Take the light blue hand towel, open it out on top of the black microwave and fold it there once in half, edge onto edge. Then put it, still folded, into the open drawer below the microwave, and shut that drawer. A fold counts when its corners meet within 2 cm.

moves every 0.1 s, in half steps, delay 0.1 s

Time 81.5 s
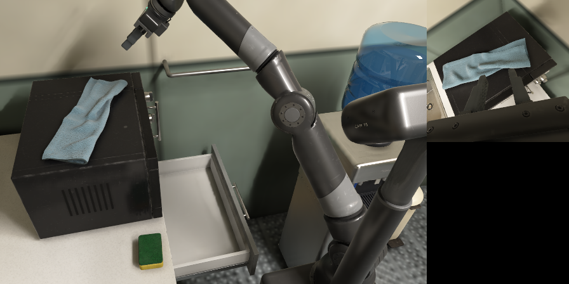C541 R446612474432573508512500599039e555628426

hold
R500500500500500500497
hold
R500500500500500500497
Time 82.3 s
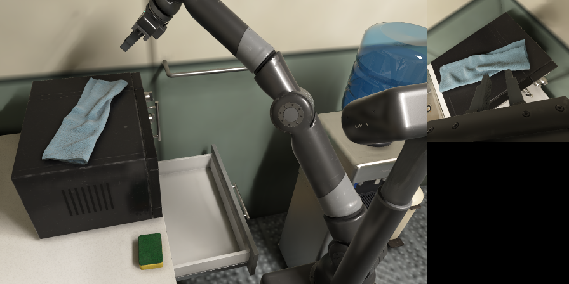C541 R444615476431572508512500599027e554629428

R450570550502500511500
R450568548502500511500e486536536
R450570548500502508500
R450568548500502508500
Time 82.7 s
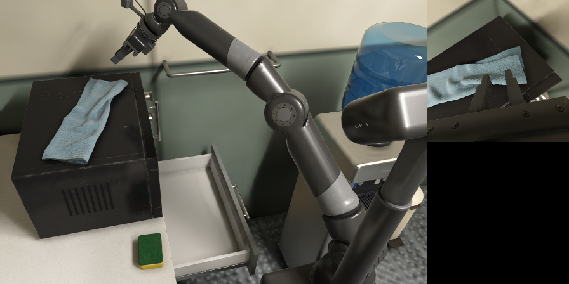C541 R432632488426567509512500599027e552635434

R449570544502500509500
R450572540502500509500
R453570528
R455566517
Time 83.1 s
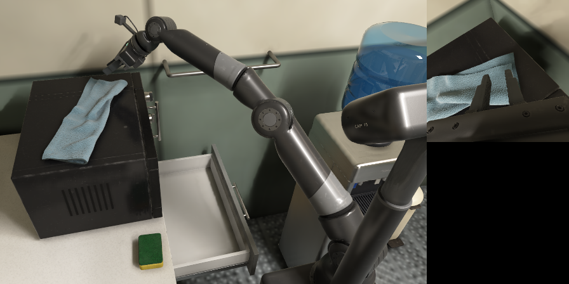C541 R421647497422562510513500599027e545646440

R464552506
R476534505
R489516502
hold
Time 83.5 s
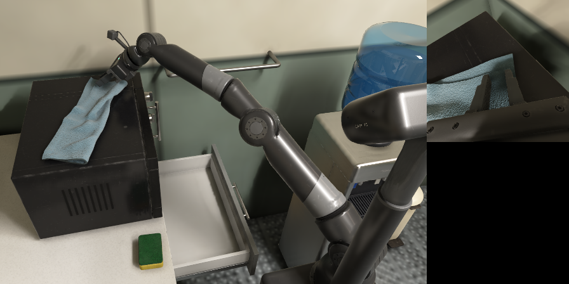C541 R413659500422562510513500599027e539654441

R500500500500502500497
R500500500500502500509
R500500500500500500500
hold
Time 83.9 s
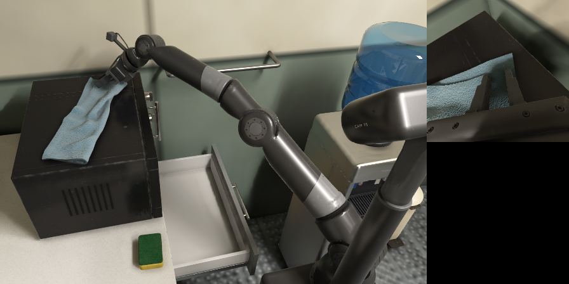C541 R413659500422562511514500599027e539654441

hold
hold
R500500500500500500497
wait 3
R500498500500500500497
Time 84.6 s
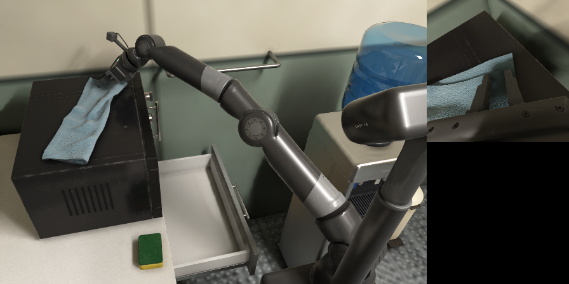C541 R413659500422562511514500599023e539654441

hold
R500500500500500500497
hold
R500500500500500500497
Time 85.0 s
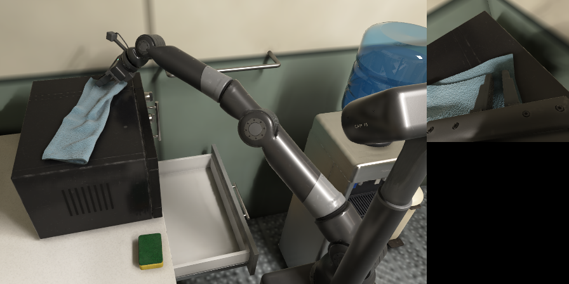C541 R413659500422562511514500599017e538654441

hold
R500500498500500500497
hold
R500498500500500500497
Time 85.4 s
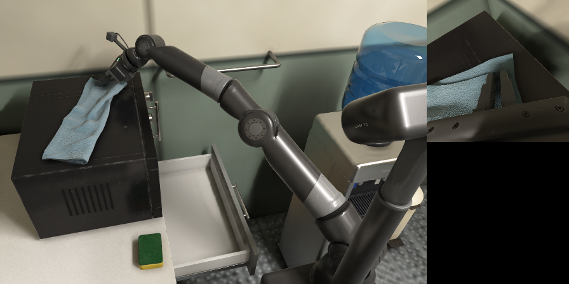C541 R413660500422562511514500599011e539654441

hold
R500500500500500500497
hold
hold
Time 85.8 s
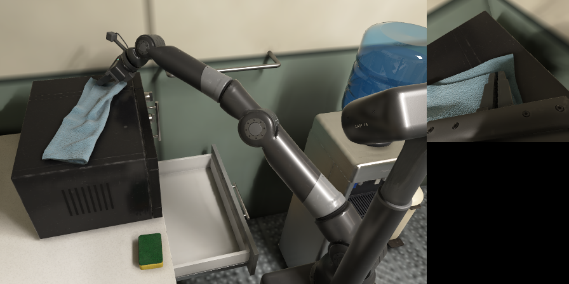C541 R413659500422562511514500599004e539654441

hold
R502478502501502504500
R501456504502504511507
R501444506503506515500
R496448507502504517500
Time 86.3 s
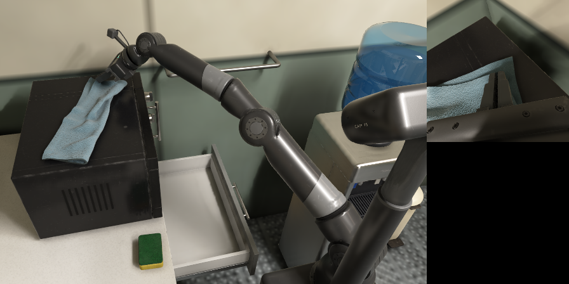C541 R413655500420559512515500599004e539653441

R490458510504502519500
R480476514503500521500
R476500515502500517500
R472524514502500511500
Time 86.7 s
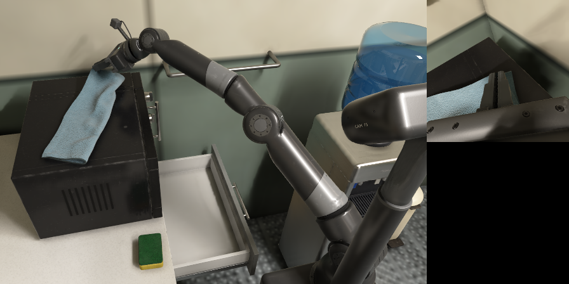C541 R411646502413547515517500599004e541651442

R475538511
R480540508
R490526506
hold
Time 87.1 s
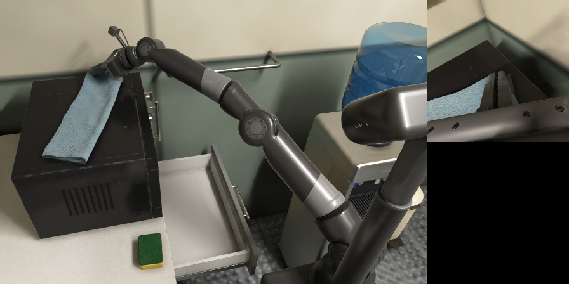C541 R406653505411543515517500599004e539656443

R500500500
hold
hold
hold
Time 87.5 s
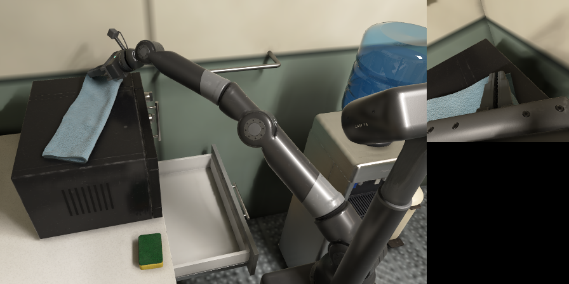C541 R405654505411543515517500599004e538657444

R496506501500500502522
R491512502
R491510502500500502500
hold
hold
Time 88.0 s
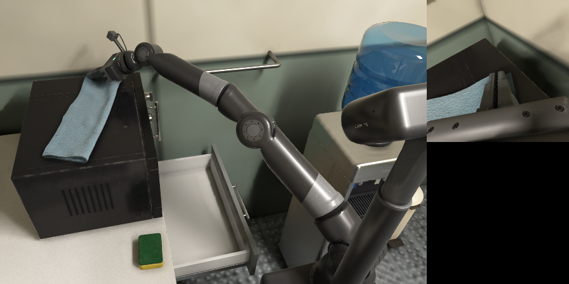C541 R404656506410542515517500599005e538659444

hold
R502498498
R506492499
R519472496
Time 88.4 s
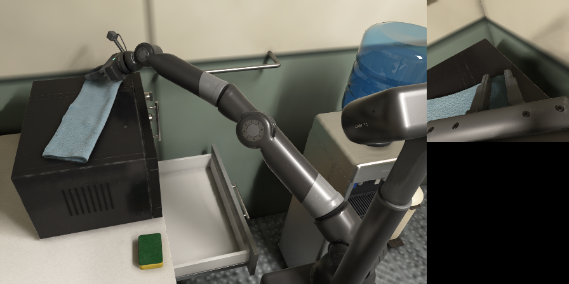C541 R404656505410542515517500599026e538658444

R535454491
R546440477501500496500
R547438461500498492500
R549432445499496487500e542440477
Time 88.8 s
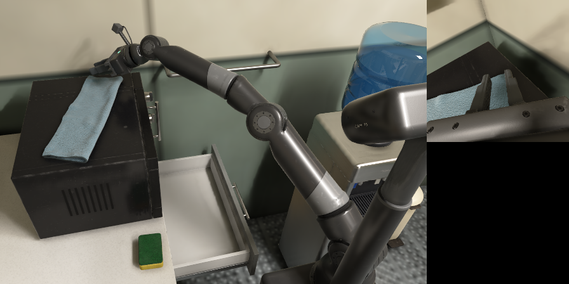C541 R409649504410542515517500599026e545649443

R552432440497496485500
R553430438497498485500
R551430436497498485500
R551432436497496485500
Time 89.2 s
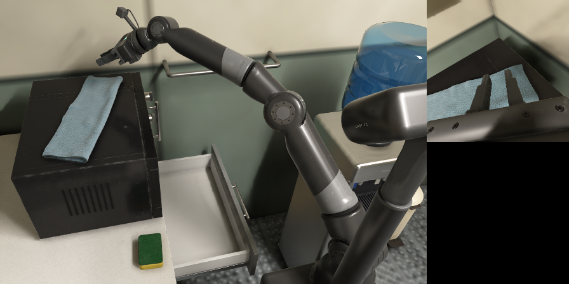C541 R421633491415551513515500599026e554636437

R553432436498496483500
R553430436498496483500
R551430436497496485500
R553430438497496485500
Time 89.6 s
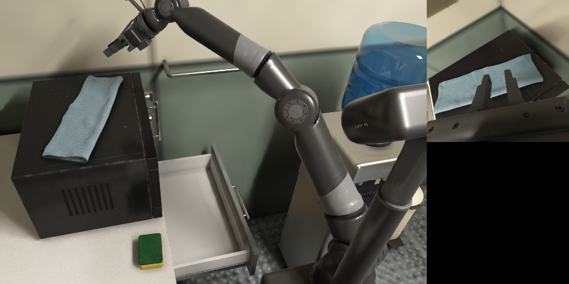C541 R432618477421560510512500599026e558628428

R548436441499496485500
R531460464
R511488488
R500500500
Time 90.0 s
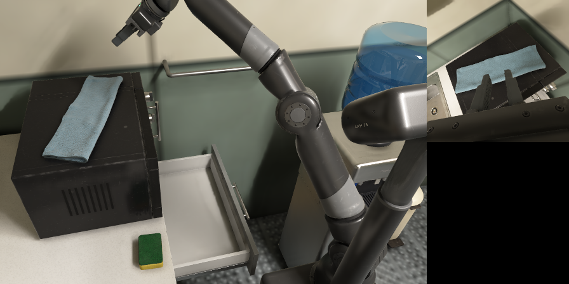C541 R442605465426567508510500600026e556625422

hold
hold
hold
hold
R482528469499498496503
